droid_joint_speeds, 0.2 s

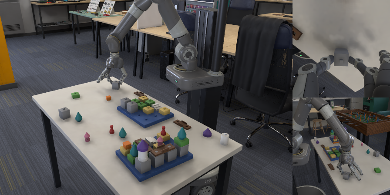R joints 14 22 -15 120 -3 45 -17, 467 -206 51, 0 0 -100, 87 -49 0, 38, tips 0 -32 175, 30 114 165, 0 29 178, -30 111 168. Torso joints 630. Base. Camera 854 1399 684, -32 -85 -42, -94 35 0

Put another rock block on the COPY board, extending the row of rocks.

[0.00, 0.00, 0.00, 0.00, 0.00, 0.00, 0.00, 0.85, 0.000, 0.000, 0.000, 0.000, -0.024, 0.013, 0.000, 0.000, 0.000, 0.000, -0.007, 0.003, 0.000, 0.000, 0.000, 0.00]
